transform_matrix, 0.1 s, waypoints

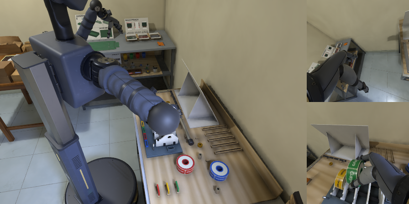R 354 -318 181, 39 51 -76, 80 -60 1, 83, tips 15 1 126, 28 98 127, 0 99 128, -14 120 117, -31 111 98. L 528 295 421, 0 0 -100, -100 0 0, 96, tips 15 12 123, 21 -106 124, 4 -106 125, -13 -107 122, -28 -104 102. Base. Camera -305 -808 891, 58 53 -62, 67 -75 -1
right matrix: 0.451 0.803 0.391 0.354 0.618 -0.596 0.512 -0.318 0.644 0.011 -0.765 0.181; gripper: 0.083; thumb: 0.015 0.001 0.126; index: 0.028 0.098 0.127; middle: 0.000 0.099 0.128; ring: -0.014 0.120 0.117; little: -0.031 0.111 0.098
left matrix: 0.000 -1.000 -0.001 0.528 -1.000 0.000 0.000 0.295 0.000 0.001 -1.000 0.421; gripper: 0.096; thumb: 0.015 0.012 0.123; index: 0.021 -0.106 0.124; middle: 0.004 -0.106 0.125; ring: -0.013 -0.107 0.122; little: -0.028 -0.104 0.102
base: 0.000 0.000 0.000

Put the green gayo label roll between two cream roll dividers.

right matrix: 0.450 0.790 0.417 0.359 0.576 -0.613 0.541 -0.301 0.682 -0.003 -0.731 0.175; gripper: 0.067; thumb: 0.016 0.028 0.128; index: 0.026 0.084 0.129; middle: 0.002 0.084 0.128
base: 0.001 0.000 0.001
